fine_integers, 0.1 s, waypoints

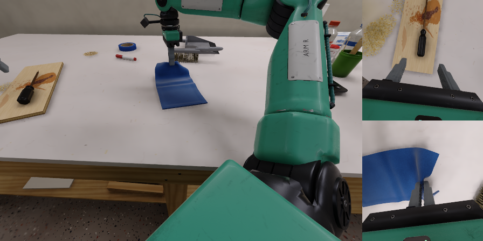R 612 -451 70, -1 0 -100, 88 -48 -1, 6. L 719 76 152, 50 -16 -85, -31 -95 0, 70. Camera 117 -57 306, 54 -50 -68, -67 -74 0
61196,-45056,7006,-26965,-15974,121,604,71889,7608,15189,29089,-4568,8299,7030

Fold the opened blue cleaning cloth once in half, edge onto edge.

56510,-42396,9894,-26940,-15984,84,644,71897,7670,15139,29060,-4557,8344,7030
